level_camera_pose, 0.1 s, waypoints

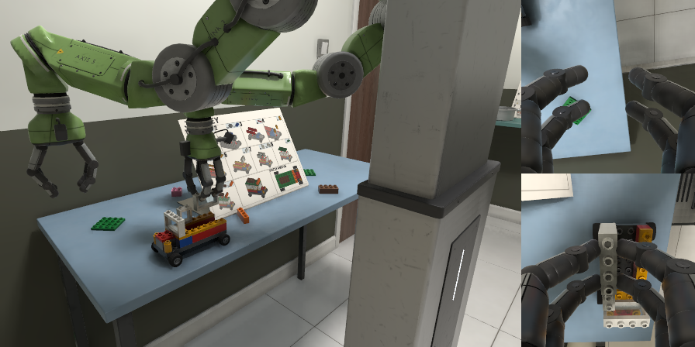R -134 294 754, 2 100 1, 69 0 -72, 9, tips 19 -12 146, 18 13 146, -18 13 146, -18 -13 146. L -390 233 633, 0 100 0, -83 0 -55, 36, tips 18 26 146, 18 -26 147, -18 -25 147, -18 26 147. Base. Camera 413, 0 31 95, 100 0 0
R466574438502600501569500428009t500500500i500500500m500500500r500500500 L403558408500600500417500445036t500500500i500500500m500500500r500500500 B500500500

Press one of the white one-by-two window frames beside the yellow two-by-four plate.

R465576437502600501569500428000t500517492i500477489m500479490r500519492 Li500499500m500501500r500499500 B499500500
